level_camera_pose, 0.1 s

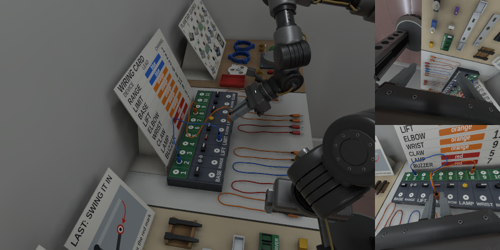R 103 613 799, -79 61 -3, -4 0 100, 12. L 172 495 339, 10 91 41, -97 0 23, 100. Base. Camera 739, -5 63 78, 100 8 0
R526653450421561497496500600012 L543624335510591541403500523100 B500500500

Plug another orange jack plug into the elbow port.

R523654453421561497496500600000
